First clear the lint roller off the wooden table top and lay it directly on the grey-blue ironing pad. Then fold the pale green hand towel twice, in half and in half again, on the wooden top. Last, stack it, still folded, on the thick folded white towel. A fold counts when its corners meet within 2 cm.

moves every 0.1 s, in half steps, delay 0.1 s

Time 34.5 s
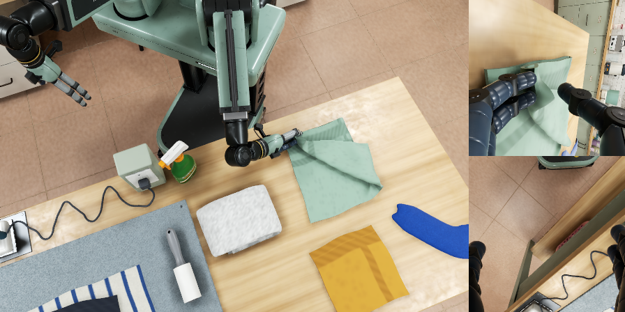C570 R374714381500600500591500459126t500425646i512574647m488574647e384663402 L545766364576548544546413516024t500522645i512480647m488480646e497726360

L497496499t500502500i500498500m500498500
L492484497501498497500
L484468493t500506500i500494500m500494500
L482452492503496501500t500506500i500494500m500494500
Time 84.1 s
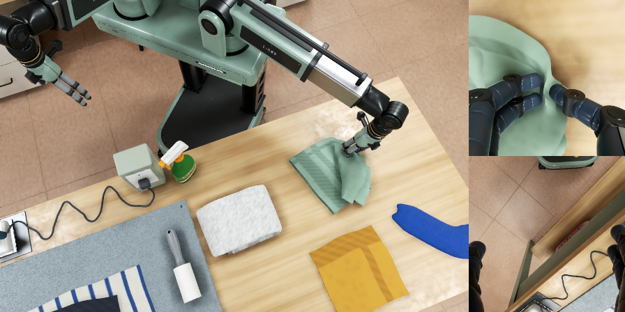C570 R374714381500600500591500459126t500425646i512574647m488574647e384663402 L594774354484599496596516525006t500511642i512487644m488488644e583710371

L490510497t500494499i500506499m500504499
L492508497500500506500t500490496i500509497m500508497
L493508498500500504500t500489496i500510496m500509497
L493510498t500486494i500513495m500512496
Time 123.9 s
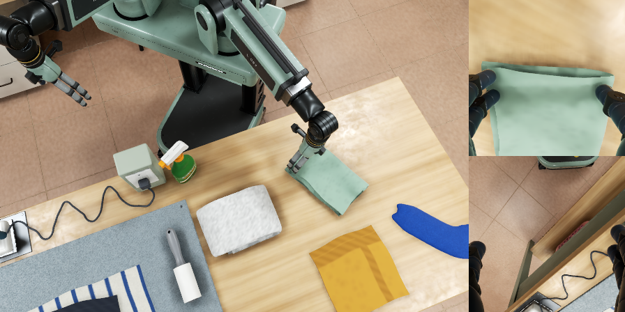C570 R374714381500600500591500459126t500425646i512574647m488574647e384663402 L554771349498600500574502568103t500561645i512440646m488441647e540706369

L497486499t500495500m500501500
L500472496t500500501i500501500m500500499
L513460484t500503500m500498500
L530456467t500504500m500498500
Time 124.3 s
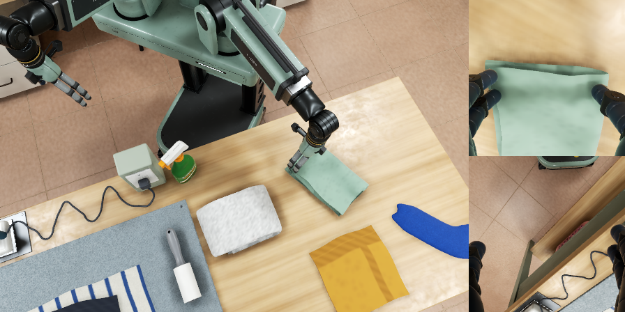C570 R374714381500600500591500459126t500425646i512574647m488574647e384663402 L554768348498600500574501568098t500557646i512441647m488443647e540705369

L549466444502500499500i500499500
L562478428501500497500
L565490425
L561494431
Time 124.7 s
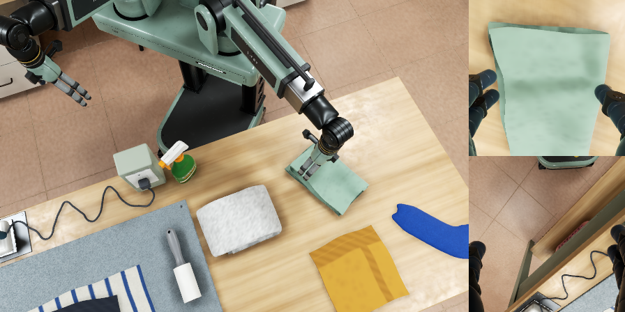C570 R374714381500600500591500459126t500425646i512574647m488574647e384663402 L562763339499600501574501568102t500560646i512440647m488441647e547700361

L547496445499500498500
L534496461
L517496478
hold
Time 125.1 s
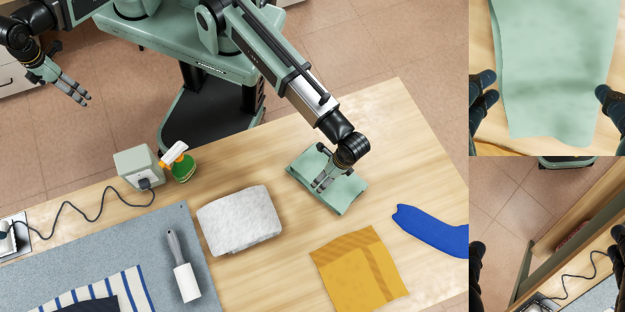C570 R374714381500600500591500459126t500425646i512574647m488574647e384663402 L571763330499600501574500568103t500560646i512440647m488441647e555700350

L501498497
hold
hold
L501510502
L501522504
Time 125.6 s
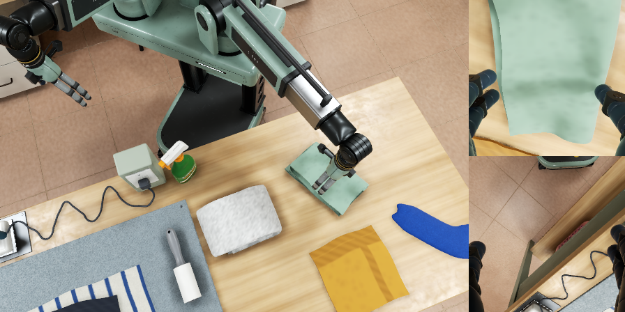C570 R374714381500600500591500459126t500425646i512574647m488574647e384663402 L571763329500600500574500568103t500560646i512440647m488441647e556700349

L505534507
L505538507498500501500
L505536507
L502532506
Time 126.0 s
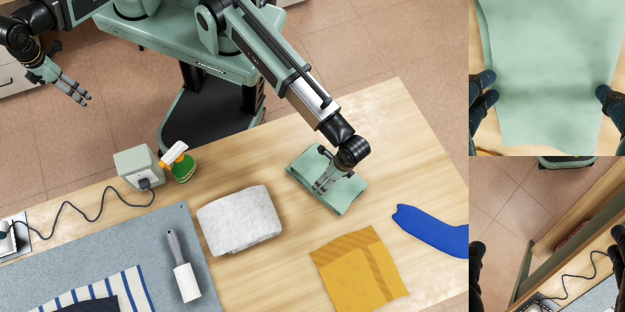C570 R374714381500600500591500459126t500425646i512574647m488574647e384663402 L572768330499600500574500568103t500561646i512440647m488441647e557704350

L501520504
hold
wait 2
Li500501500
L501506502498502501500
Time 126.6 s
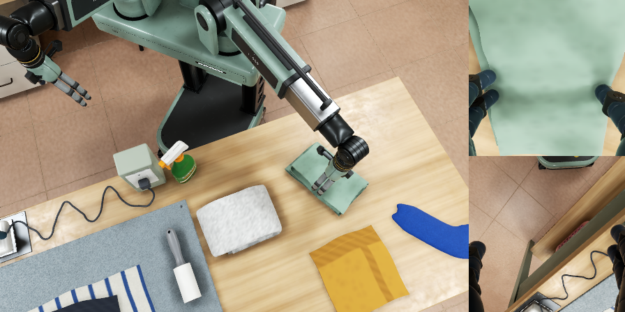C570 R374714381500600500591500459126t500425646i512574647m488574647e384663402 L572771331499600500574501568103t500560646i512440647m488440647e557707351

L501508502496502501500
Lt500500499m500501499
L500508500t500499500m500500499
L497508499501500502500t500492501i500507501m500506501
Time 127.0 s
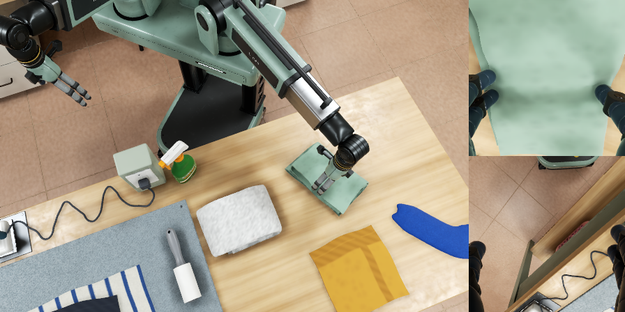C570 R374714381500600500591500459126t500425646i512574647m488574647e384663402 L572771331499600498574502567103t500560645i512440646m488440646e558707352

L496508495t500482502i500515502m500514502
L493508494t500470500i500524501m500523502
L493510494t500467497i500527500m500526500
L493510494t500473496i500523499m500523499
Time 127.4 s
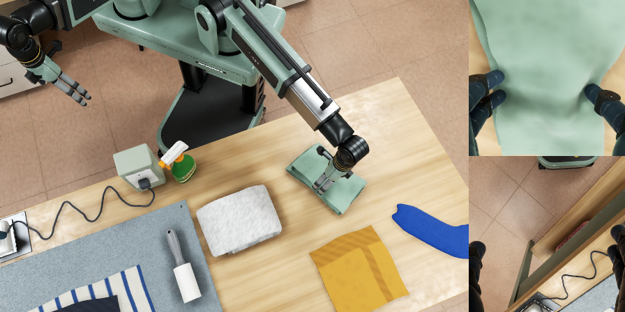C570 R374714381500600500591500459126t500425646i512574647m488574647e384663402 L572772330498600498574503568074t500543646i512452647m488452648e558707351

L494508496t500481495i500519497m500519497
L494508496t500492498
L494508496t500488497i500519497m500518497
L494508496t500497500i500509499m500509499
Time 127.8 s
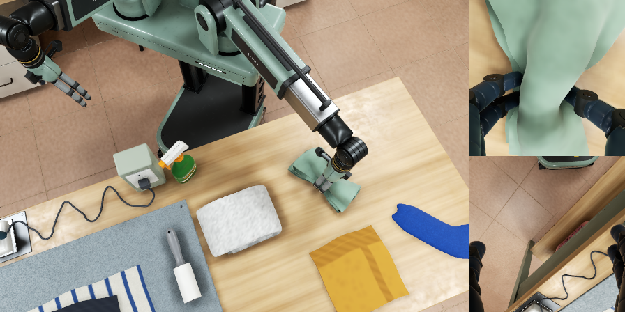C570 R374714381500600500591500459126t500425646i512574647m488574647e384663402 L571772329498600498574503567037t500524643i512469645m488469645e557708350

L494506496500500500500t500506502i500500501m500500501
L494506496t500521503i500484502m500486502
L493506494t500512503i500492502m500493502
L493506492t500517502i500485501m500486502
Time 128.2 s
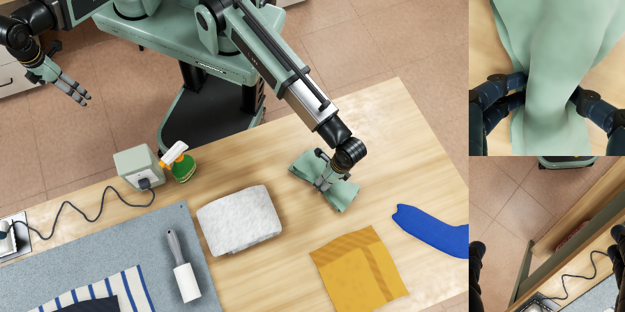C570 R374714381500600500591500459126t500425646i512574647m488574647e384663402 L570772329498600497574504567047t500532645i512468646m488469646e556708350

L493506492t500508500i500492500m500492501
L491506495t500507500
L491506495t500502500i500498500
L491504495t500489499i500510499m500509499
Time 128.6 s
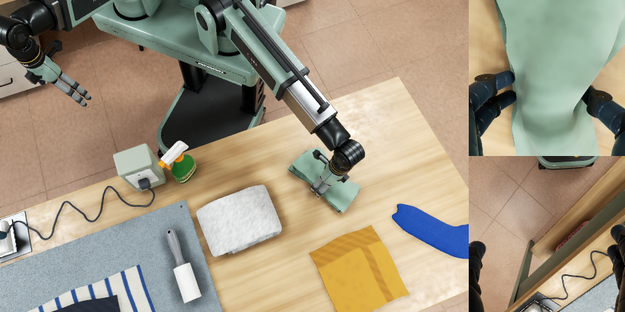C570 R374714381500600500591500459126t500425646i512574647m488574647e384663402 L569773327498600497574503567066t500542645i512459647m488459647e556708349

L493506494t500476496i500519497m500519497
L493506494499500503500t500465491i500526495m500526495
L493506492t500469490i500524494m500524494
L491506495t500478493i500519496m500520495
